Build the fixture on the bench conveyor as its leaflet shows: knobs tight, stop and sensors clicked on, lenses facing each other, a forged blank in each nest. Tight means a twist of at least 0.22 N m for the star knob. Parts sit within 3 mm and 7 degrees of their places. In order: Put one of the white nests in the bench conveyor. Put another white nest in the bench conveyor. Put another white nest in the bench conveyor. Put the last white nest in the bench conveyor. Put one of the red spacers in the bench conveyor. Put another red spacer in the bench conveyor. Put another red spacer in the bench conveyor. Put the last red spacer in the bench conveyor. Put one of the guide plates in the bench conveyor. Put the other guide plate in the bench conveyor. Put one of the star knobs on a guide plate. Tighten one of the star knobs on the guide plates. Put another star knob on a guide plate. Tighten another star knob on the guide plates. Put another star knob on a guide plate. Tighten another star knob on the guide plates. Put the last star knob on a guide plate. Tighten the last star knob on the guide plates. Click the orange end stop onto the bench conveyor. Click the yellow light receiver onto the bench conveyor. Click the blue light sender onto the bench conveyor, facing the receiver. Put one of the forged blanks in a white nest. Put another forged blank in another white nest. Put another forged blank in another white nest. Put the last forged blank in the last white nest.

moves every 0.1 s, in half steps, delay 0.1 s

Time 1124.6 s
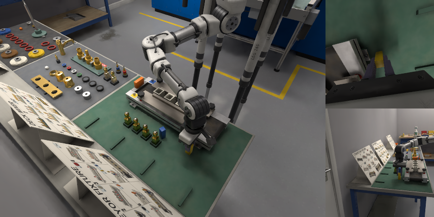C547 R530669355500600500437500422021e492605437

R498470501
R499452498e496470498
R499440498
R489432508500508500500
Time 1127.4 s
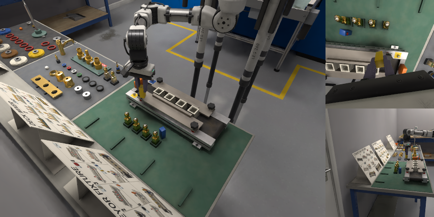C547 R479639409500600500407500536021e487593499

R456500551501530502500
R455508560500530500500e518500547
R458516564500526500500
R476526544500516500500
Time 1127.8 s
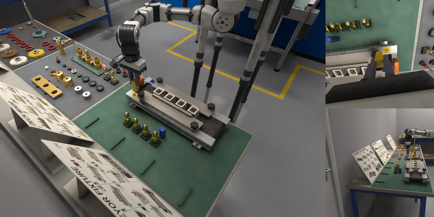C547 R470640421500600500417500556021e490594509

R493534513
R500532500
R502524499
R500512500
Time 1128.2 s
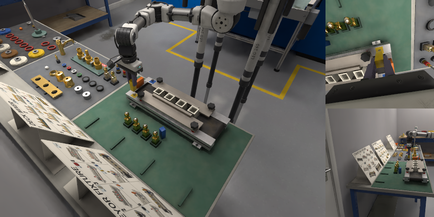C547 R467646426500600500421500562021e492597513

hold
hold
hold
R500502500500502500500
R500506500
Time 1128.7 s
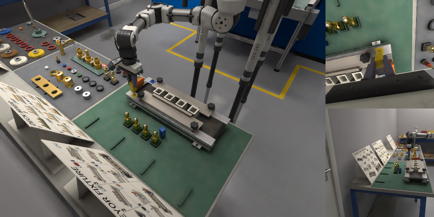C547 R467648426500600500421500562021e493598513

R500510500
R502512499
R502512499
R500512500
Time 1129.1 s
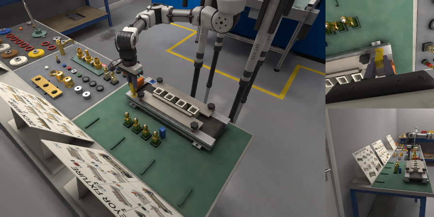C547 R467650426500600500422500562021e493599513

R500512500
R500510500
R500510500
R500510500
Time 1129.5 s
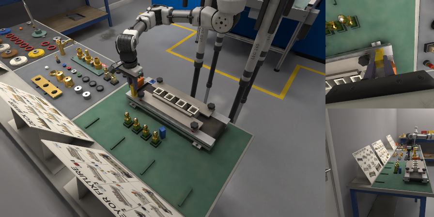C547 R467652426500600500422500562021e493600513

R500508500
R500506500
hold
hold
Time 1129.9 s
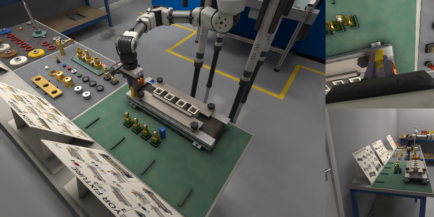C547 R467654426500600500422500562021e493601513

R500502500e498494501
R500504500
R500506500
R500508500
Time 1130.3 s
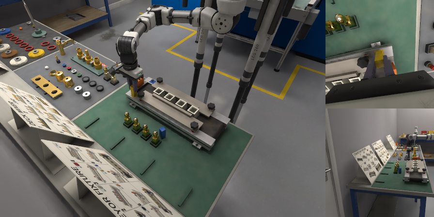C547 R467654426500600500422500562021e493601513

R500512500
R499514498
R499518498
R499520498
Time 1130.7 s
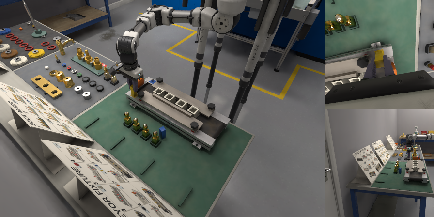C547 R467654426500600500422500562021e493601513

R499522498
R499524498
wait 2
R499520498
R499516498
R499512498
R499508498
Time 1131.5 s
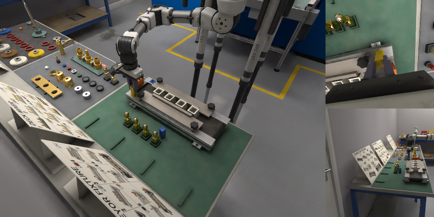C547 R467654426500600500422500562021e493601513

R499504498
R499502498
R500500500
R500498500
hold
R500496500
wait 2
R500498500
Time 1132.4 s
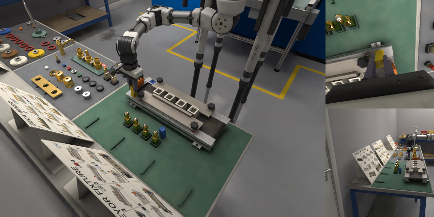C547 R467654426500600500422500562021e493601513

R500500500500500500515
R500500500500500500511
hold
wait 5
R500486500
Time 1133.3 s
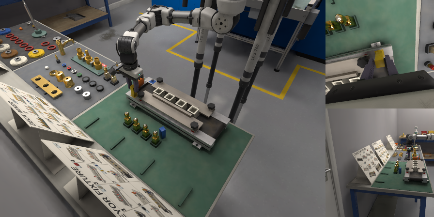C547 R467654426500600500422500562032e493601513

R499470498
R500462500
R500464500e497476500
R500478500
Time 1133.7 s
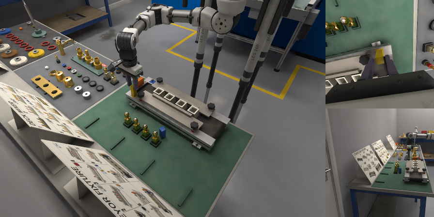C547 R466649426500600500422500562032e492599513

hold
hold
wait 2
R507498492500494500500
R513496480500486500503
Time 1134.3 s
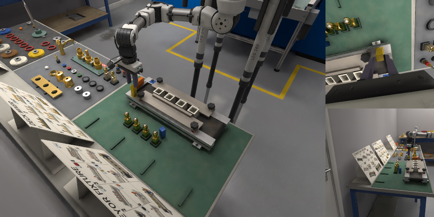C547 R466646426500600500422500562032e492597513

R520494467500478500500
R526492458500472500500
R527496457500470500500
R528500458500470500495
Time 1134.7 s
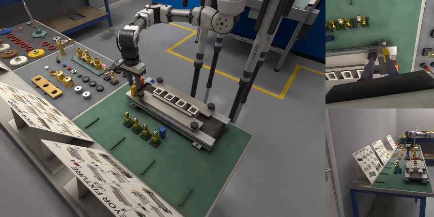C547 R471645419500600500412500548035e489596506

R528504458500470500500e488494464
R530504457500468500500
R528504458500468500505
R528504458500470500500
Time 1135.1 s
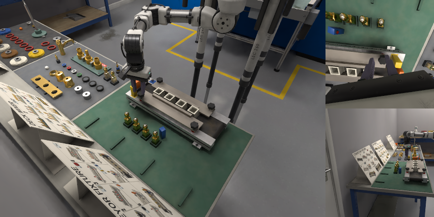C547 R477645411500600500404500529030e487595500

R530502457500470500500
R530502457500470500500
R530502457499470498500
R531504459499470498500e492494460
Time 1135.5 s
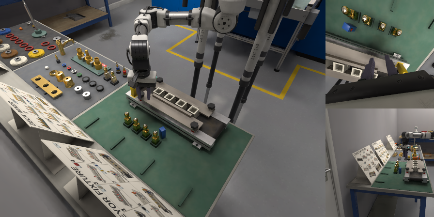C547 R483646402500600500400500507030e485596492

R531504459500470500500
R528504458500468500500
R527502457500468500500
R528502458500470500500
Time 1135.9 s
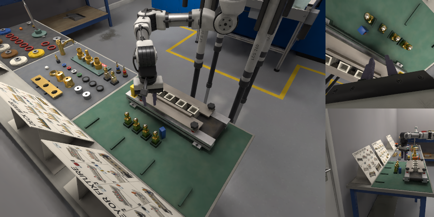C547 R489647393500600500401500484030e484595483

R531504459498470501500
R531504459498470501500
R532508456500470500500e501498452
R530516454500470500500e502500450
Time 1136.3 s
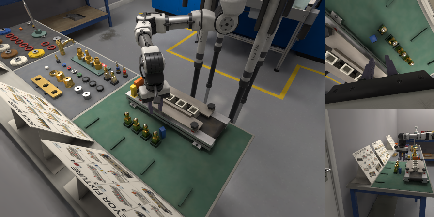C547 R496648384500600500408500462030e483596473

R528528458500476500500e504508456
R523536467500482500500
R513532480
R505524494
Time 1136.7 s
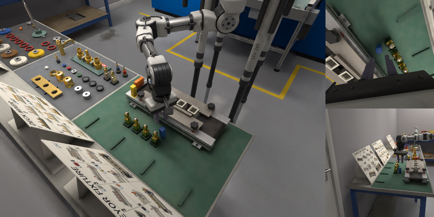C547 R502654375500600501417500445030e484598463

R500512500
hold
hold
hold
